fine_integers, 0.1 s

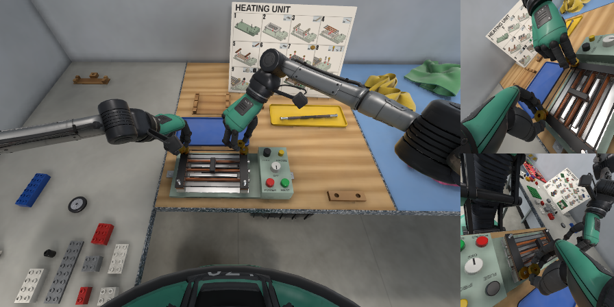R 463 -30 891, 0 0 -100, -60 80 0, 17, tips 15 32 124, 24 64 125, 5 63 125, -10 43 56, -22 42 51. L 445 140 892, 1 1 -100, -89 45 0, 17, tips 15 -32 124, 24 -64 125, 7 -64 125, -10 -43 56, -22 -42 51. Base. Head 0 52. Camera 99 0 1362, 57 0 -82, 0 -100 0
46271,-2975,89085,-9914,29786,-17,1673,1515,3152,12350,2412,6378,12512,545,6272,12453,-1008,4335,5558,-2192,4189,5055,44510,14013,89240,-16425,26647,36,1741,1540,-3165,12351,2381,-6363,12495,652,-6448,12522,-1009,-4275,5588,-2198,-4214,5085,0,0,0,-14,9086

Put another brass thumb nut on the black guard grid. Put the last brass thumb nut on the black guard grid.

43785,-3229,89166,-14709,27861,-89,173,1808,5715,11308,2138,4851,11993,531,5003,11936,-1039,4277,5581,-2152,4189,5053,41560,13967,89271,-18297,25406,64,289,1770,-5892,11231,2140,-4980,12052,587,-4937,11901,-1059,-4228,5647,-2142,-4173,5111,-2,10,2,-14,9081
